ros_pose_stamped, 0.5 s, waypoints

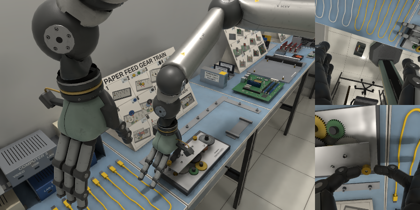R 481 81 854, 0 0 -100, 24 97 0, 20, tips 0 -20 129, 23 98 133, 0 18 131, -23 102 130. L 474 342 1120, 0 0 -100, 0 -100 0, 126, tips 0 76 145, 23 -74 147, 0 -74 147, -23 -74 147. Base. Camera 233 533 1426, 44 -71 -55, -87 -49 -5
right_pose: {position: {x: 0.4814, y: 0.0810, z: 0.8542}, orientation: {x: -0.123, y: -0.992, z: 0.000, w: 0.000}}
right_gripper: {position: 0.0205}
right_thumb: {thumb_x: 0.0000, thumb_y: -0.0201, thumb_z: 0.1292}
right_index: {index_x: 0.0230, index_y: 0.0984, index_z: 0.1328}
right_middle: {middle_x: 0.0000, middle_y: 0.0181, middle_z: 0.1310}
right_ring: {ring_x: -0.0230, ring_y: 0.1022, ring_z: 0.1296}
left_pose: {position: {x: 0.4741, y: 0.3416, z: 1.1204}, orientation: {x: 1.000, y: 0.000, z: -0.001, w: 0.001}}
left_gripper: {position: 0.1261}
left_thumb: {thumb_x: 0.0000, thumb_y: 0.0757, thumb_z: 0.1449}
left_index: {index_x: 0.0230, index_y: -0.0741, index_z: 0.1465}
left_middle: {middle_x: 0.0000, middle_y: -0.0741, middle_z: 0.1465}
left_ring: {ring_x: -0.0230, ring_y: -0.0741, ring_z: 0.1465}
base: {forward: 0.0000, left: 0.0000, turn_left: 0.000}

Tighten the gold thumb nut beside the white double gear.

right_pose: {position: {x: 0.4794, y: 0.0802, z: 0.8550}, orientation: {x: 0.349, y: -0.937, z: -0.003, w: 0.003}}
right_gripper: {position: 0.0208}
right_thumb: {thumb_x: 0.0000, thumb_y: -0.0199, thumb_z: 0.1292}
right_index: {index_x: 0.0230, index_y: 0.1024, index_z: 0.1287}
right_middle: {middle_x: 0.0000, middle_y: 0.0174, middle_z: 0.1309}
right_ring: {ring_x: -0.0230, ring_y: 0.1019, ring_z: 0.1300}
left_pose: {position: {x: 0.4741, y: 0.3413, z: 1.1197}, orientation: {x: 1.000, y: 0.000, z: -0.001, w: 0.000}}
